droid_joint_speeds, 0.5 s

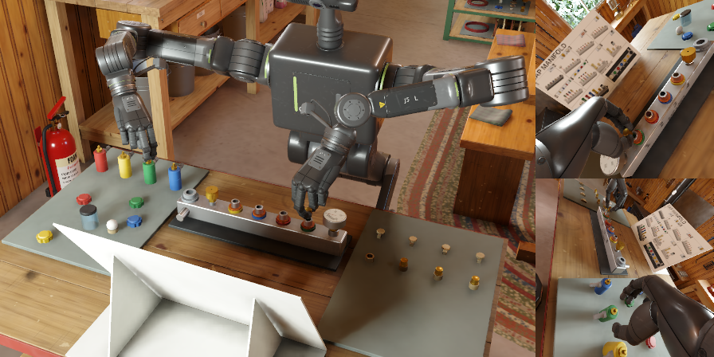R joints 137 82 -111 111 114 -68 -21, 435 -329 99, 0 1 -100, 65 76 1, 43, tips 15 18 124, 24 75 125, 6 75 125, -10 40 66, -22 39 59. L joints 137 41 -116 113 86 -54 54, 510 108 99, 0 0 -100, -92 38 0, 6, tips 15 -35 124, 23 -55 125, 6 -56 125, -10 -43 56, -22 -42 51. Torso joints 180. Base. Camera 1540 442 896, -77 -32 -56, -38 92 0

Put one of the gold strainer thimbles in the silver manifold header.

[0.00, 0.00, 0.00, 0.00, 0.00, 0.00, 0.00, 0.56, 0.000, 0.000, 0.000, 0.000, 0.000, 0.000, 0.000, 0.000, 0.000, 0.000, 0.000, 0.000, 0.000, 0.000, 0.000, -0.01, 0.00, -0.04, 0.03, -0.06, 0.04, 0.05, 1.00, 0.000, 0.000, 0.000, 0.000, 0.000, 0.000, 0.000, 0.000, 0.000, 0.000, 0.000, 0.000, 0.000, 0.000, 0.000, -0.001, 0.000, 0.000, 0.000]
